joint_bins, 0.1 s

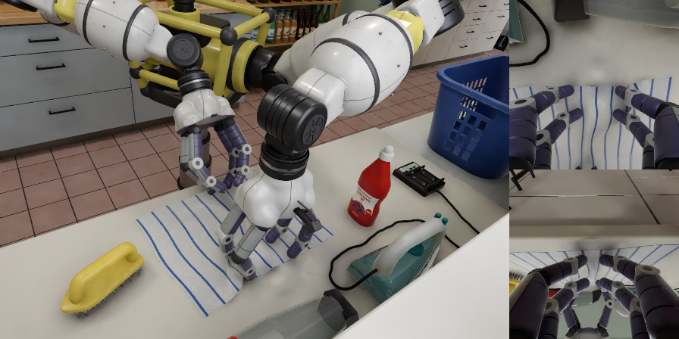R joints 119 -9 -95 100 -101 51 152, 494 404 42, 34 57 -75, -86 50 -1, 23, tips 29 -26 235, 29 23 234, -29 23 234, -29 -23 234. L joints -20 134 16 102 -52 73 -10, 626 584 23, 0 0 -100, 86 -51 0, 87, tips 29 57 232, 29 -56 232, -29 -39 233, -29 57 232. Torso joints 421. Camera 1106 713 630, -74 -28 -61, -43 90 11

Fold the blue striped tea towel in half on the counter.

128 128 128 128 128 128 128 34 128 128 128 128 128 128 128 128 128 128 128 128 128 128 128 128 128 128 128 18 128 122 126 128 136 125 128 135 125 128 120 125 128
